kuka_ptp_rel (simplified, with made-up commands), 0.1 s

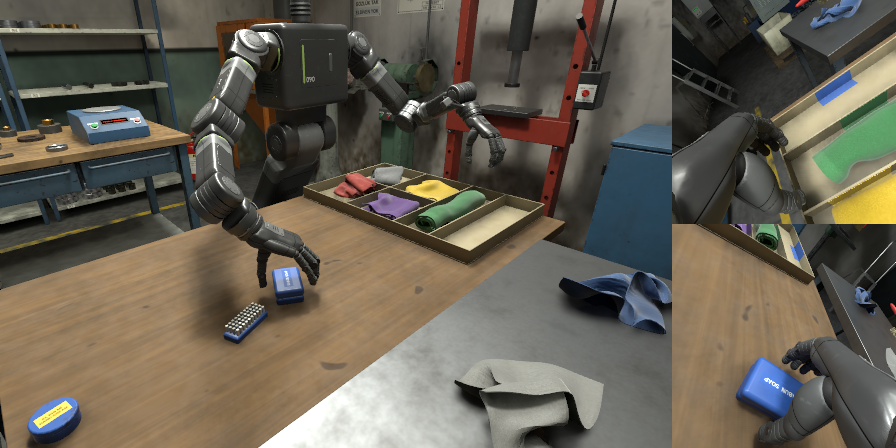R joints 47 45 -23 29 88 -79 -95, 493 -507 837, 2 3 -100, 55 84 4, 83, tips 15 -2 125, 21 95 125, 4 96 125, -12 96 122, -28 97 106. L joints 29 31 -21 100 32 -74 21, 540 226 936, 6 -11 -99, -99 11 -7, 60, tips 15 -9 125, 21 -84 126, 4 -85 125, -12 -85 122, -27 -87 109. Torso joints 370. Base. Camera 1049 -922 1272, -64 64 -42, 71 70 -2

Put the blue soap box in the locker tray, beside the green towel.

R: PTP_REL {A1 0.46, A2 -0.57, A3 -0.06, A4 -1.66, A5 -0.18, A6 0.28, A7 -1.15}
R: GRIP(82.8)
L: GRIP(60.7)
